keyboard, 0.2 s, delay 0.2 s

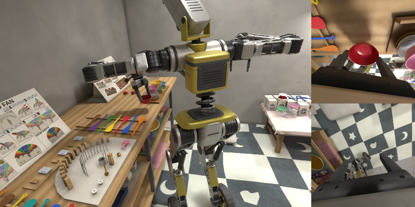R 539 386 1250, 0 100 0, 92 0 -40, 95. L -109 456 1082, 24 96 -16, 54 0 84, 83. Base. Camera 552, -4 43 90, 100 9 0

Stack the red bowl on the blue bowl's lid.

L> d3 r21 w10 q1 x5
